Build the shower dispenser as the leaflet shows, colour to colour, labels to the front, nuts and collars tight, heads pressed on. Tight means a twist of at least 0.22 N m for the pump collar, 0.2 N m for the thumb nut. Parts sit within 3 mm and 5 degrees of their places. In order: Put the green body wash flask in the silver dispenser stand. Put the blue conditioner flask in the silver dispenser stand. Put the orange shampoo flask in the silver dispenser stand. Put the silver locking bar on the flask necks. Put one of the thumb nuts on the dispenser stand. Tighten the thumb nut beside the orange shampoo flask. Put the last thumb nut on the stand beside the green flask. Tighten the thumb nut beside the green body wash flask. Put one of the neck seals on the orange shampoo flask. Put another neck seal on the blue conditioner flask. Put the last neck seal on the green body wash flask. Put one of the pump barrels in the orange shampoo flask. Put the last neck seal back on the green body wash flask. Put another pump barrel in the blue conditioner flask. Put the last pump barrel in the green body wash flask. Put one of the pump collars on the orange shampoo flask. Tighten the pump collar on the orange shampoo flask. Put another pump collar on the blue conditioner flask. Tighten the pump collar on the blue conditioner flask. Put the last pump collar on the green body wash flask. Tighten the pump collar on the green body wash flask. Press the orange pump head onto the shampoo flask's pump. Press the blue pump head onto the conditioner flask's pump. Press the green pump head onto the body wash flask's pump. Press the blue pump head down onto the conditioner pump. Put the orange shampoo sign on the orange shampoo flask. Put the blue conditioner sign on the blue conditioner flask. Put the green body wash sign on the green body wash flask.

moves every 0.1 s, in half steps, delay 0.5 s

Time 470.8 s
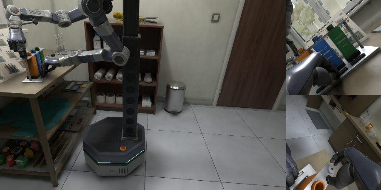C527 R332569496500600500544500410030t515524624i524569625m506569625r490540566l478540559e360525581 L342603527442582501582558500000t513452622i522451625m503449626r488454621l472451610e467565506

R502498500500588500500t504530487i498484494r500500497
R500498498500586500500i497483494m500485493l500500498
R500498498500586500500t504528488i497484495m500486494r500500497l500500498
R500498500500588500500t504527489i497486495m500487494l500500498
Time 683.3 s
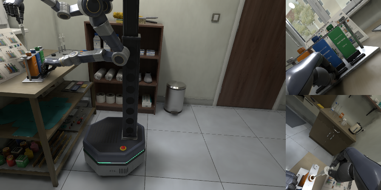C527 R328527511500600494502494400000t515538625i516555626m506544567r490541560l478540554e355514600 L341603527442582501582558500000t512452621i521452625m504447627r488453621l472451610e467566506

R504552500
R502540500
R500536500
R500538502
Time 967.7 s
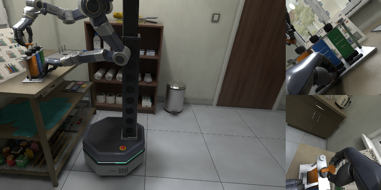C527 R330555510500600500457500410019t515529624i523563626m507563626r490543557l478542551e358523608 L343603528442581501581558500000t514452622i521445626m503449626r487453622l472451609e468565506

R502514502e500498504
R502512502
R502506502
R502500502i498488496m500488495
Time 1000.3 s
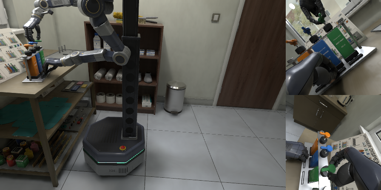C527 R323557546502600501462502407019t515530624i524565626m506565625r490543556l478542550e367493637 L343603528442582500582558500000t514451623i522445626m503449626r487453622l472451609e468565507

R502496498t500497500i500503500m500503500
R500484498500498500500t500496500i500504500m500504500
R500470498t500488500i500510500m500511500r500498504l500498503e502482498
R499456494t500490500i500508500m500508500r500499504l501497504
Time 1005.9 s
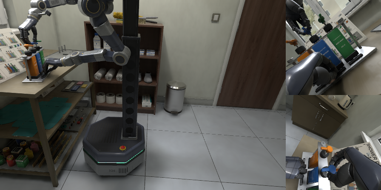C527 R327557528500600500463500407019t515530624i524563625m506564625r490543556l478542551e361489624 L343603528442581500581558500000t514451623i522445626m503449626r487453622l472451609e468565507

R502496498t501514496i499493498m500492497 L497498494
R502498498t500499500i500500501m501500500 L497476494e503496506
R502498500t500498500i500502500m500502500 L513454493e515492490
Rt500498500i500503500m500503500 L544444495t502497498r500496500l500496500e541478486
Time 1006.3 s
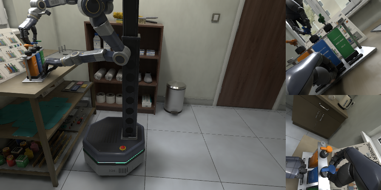C527 R327557528500600500463500407020t515529624i524564625m506564626r490543556l478542551e361489624 L343603528442582500582558500000t514451623i522445626m503449626r487453622l472451609e468565507

R506486499t500497500i499504500m500504500 L560448476t502496498i499506498
R506464501t500493500i499508500m500508500r500499502l500499501 L560460439t502494498i499507498m501503499
R501448512500502500500t500489500i500511500m500511499r500496504l501497503e511472511 L555470414m501503498
R493440527i500509500r500499505l501498505 L548476402t502492497i499507497
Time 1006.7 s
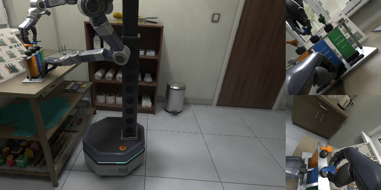C527 R326556528500600500463500407022t515528624i525564626m507565626r490543556l478542551e361489624 L342600527442582500582558500000t514452623i522445626m503449626r487453622l472451609e470564506

R490460553498508502500t500495500m500504499r500499503 L544480401i499508497
R485496582494518503500r500500506l500500502e542500572 L544482403
R480522601490526505500l500500502e551508579 L544480405i499508497
R479534605488530505500r500499504e557514579 L544480405t502493497
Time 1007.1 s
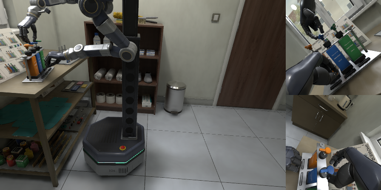C527 R327551529500600500463500407034t515523624i524571625m507572626r490543557l478541551e362486626 L355590519442582500582558500000t514452623i521445626m504450626r487449622l472447609e483555500

R481536603489530507500r500500502l500500502e560514570 L541482409i499507497
R482534600489532507500l500500502e561512562 L536486420
R480532601491532509500e560510554 L530488437
R477534603491530509500l501500502e559512548 L525492453t502494498
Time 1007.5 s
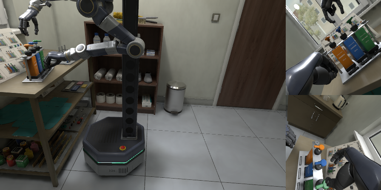C527 R323546542498600497454496411047t515516624i524578625m507578625r490540563l479539556e370484640 L364585497442582501582558500000t514452622i521445626m504449625r487449622l472447609e493545484

R475536603491530509500 L517496472
R475534603493532511500
R478534601493532511500 L502500498
R480534599493532511500
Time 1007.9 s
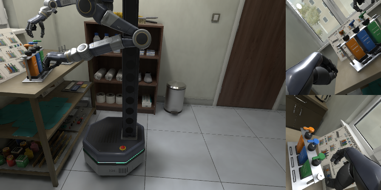C527 R318553565491599489434485426047t515516624i524578625m507578625r490540566l478539558e384487654 L373581478442582501582558500000t514452622i521445626m504449625r487449622l472447609e498533477

R482534598495532513500
R482534600495530513500
R480534601495530513500
R478534597497532512500
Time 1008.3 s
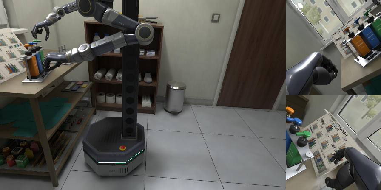C527 R312561588480597486420476445047t515516624i524578625m507578625r490540566l479539560e396492662 L375580474442582500582558500000t514452623i521445625m504449625r487449622l472447609e499531477

R478532595497532512500
R478534597497532514500
R481534590499530514500
R486536576501528512500
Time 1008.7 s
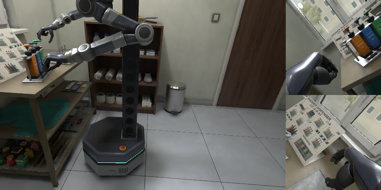C527 R307569610468594487412466466047t515516624i524578625m507578625r490540566l479539560e409509667 L375580474442582500582558500000t514452623i521445625m504449625r487449622l472447609e499531477

R490536553501522510500
R495534531501514506500
R499524512
R500510504
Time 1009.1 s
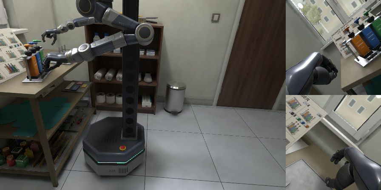C527 R301577632457590494411457489047t515516624i524578625m507578625r490540566l479539560e420530664 L375580474442582500582558500000t514452623i521445625m504449625r487449622l472447609e499531477

hold
hold
hold
hold
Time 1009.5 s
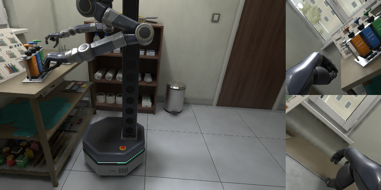C527 R299584643452588500412452501047t515516624i524578625m507578625r490540566l479539560e423542658 L375580474442582500582558500000t514452623i521445625m504449625r487449622l472447609e499531477

R502496498
L500500500
hold
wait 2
L502500498 B497501500
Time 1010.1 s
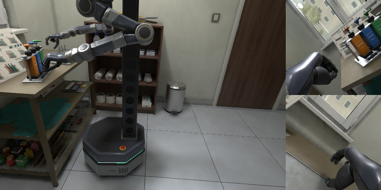C527 R299585643452587500413452501047t515516624i524578625m507578625r490540566l479539560e423542658 L375580474442582500582558500000t514452623i521445625m504449625r487449622l472447609e499531477

B488504500
B476509500
B464513500
B455517500
B448520500
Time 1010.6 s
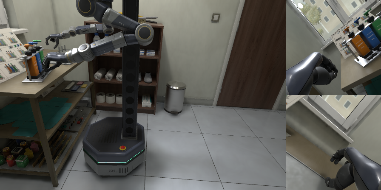C527 R299585643452587501413452501047t515516624i524578625m507578625r490540566l479539560e423542658 L375580474442582500582558500000t514452623i521445625m504449625r487449622l472447609e500531477

B444521500
B443521501
B445520501
B450518500
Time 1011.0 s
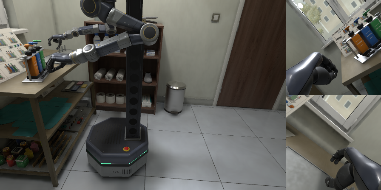C527 R311585639452588500412452501047t515516624i524578625m507578625r490540566l479539560e438542653 L387580470443582500582557500000t514452623i521445625m504449625r487449622l472447609e515530473

B458515500
B468512500
B480508500
R494504501 B492503500
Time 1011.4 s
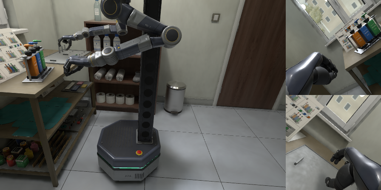C527 R336585630452587500413452500047t515516624i524578625m507578625r490540566l479539560e463542644 L413580461442582500582558500000t514452623i521445625m504449625r487449622l472447609e540531464

hold
hold
hold
hold
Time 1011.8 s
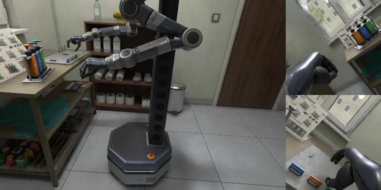C527 R354584624451587501413451500047t515516624i524578625m507578625r490540566l479539560e477542639 L431580455442581500581558500000t514452623i521445625m504449625r487449622l472447609e554531459

hold
hold
hold
hold
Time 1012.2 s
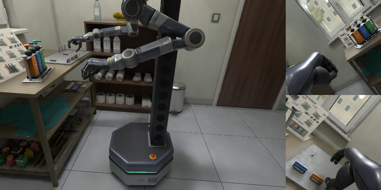C527 R354585624452588500412452501047t515516624i524578625m507578625r490540566l479539560e478542639 L430580455443582500582557500000t514452623i521445625m504449625r487449622l472447609e555531459

Rt499507500i498499500m498499500r499500497l500500498
Rt497507500
Rt498507500l500500498
Rt499507500i499499500m499499500r500499498l500500498
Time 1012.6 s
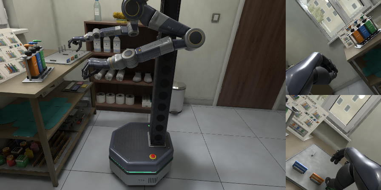C527 R354585624452587500413452500047t515516624i524578625m507578625r490540566l479539560e478542639 L431580455442582500582558500000t514452623i521445625m504449625r487449622l472447609e555531459

Rt500507500
Rt501507500r500499498l500499499
Rt501507500r500499498l501499499
Rt501507500
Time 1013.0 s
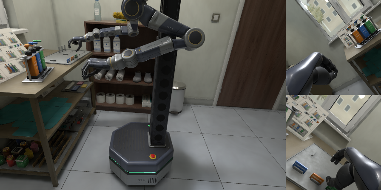C527 R354585624452587500413452500042t514520624i522577625m505577625r490540564l479539558e478542639 L430580455442582500582558500000t514452623i521445625m504449625r487449622l472447609e555531459

Rt501507499r500499498l501499499
Rt501508499r500499498l500499499
Rt501508499
Rt501507499
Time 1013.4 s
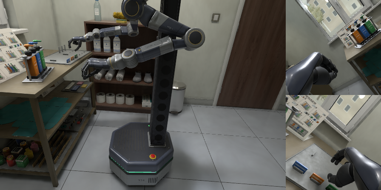C527 R354585624452587500413452500032t513529624i521576625m504576625r490539562l478539556e478542639 L430580455442582500582558500000t514452623i521445625m504449625r487449622l472447609e555531459

Rt502508498
Re503516490
Re508534477
Re509542469
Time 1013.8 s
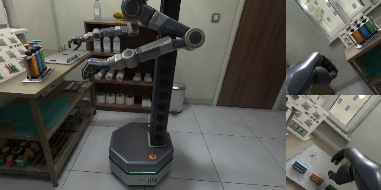C527 R354585624452587500413452500023t515538623i521576625m504576625r490538560l479538555e478542639 L430580455442582500582558500000t514452623i521445625m504449625r487449622l472447609e555531459

Re506544465
Re504546459
Re501548454
Re499548448
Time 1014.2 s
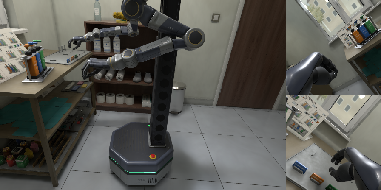C527 R354585624452587500413452500015t517546622i521576625m504576625r490538559l478537554e478546637 L430580455442582500582558500000t514452623i521445625m504449625r487449622l472447609e555531459

Re494546444
Re493540448
hold
hold
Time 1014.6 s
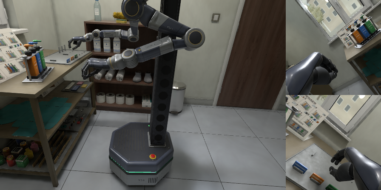C527 R354585624452588500412452501014t517547621i521576625m504576625r490538559l478537554e479556628 L430580455442582500582558500000t514452623i521445625m504449625r487449622l472447609e555531459

hold
hold
R502518500
R502536502
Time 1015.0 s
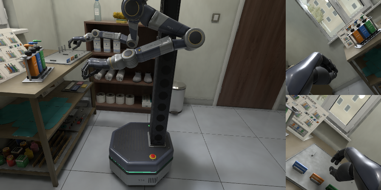C527 R354585624452588500412452500014t517547621i521576625m504576625r490538559l478537554e478564618 L430580455442582500582558500000t514452623i521445625m504449625r487449622l472447609e555531459

R502538502
R502528502
R502516500
R502504500500502500500
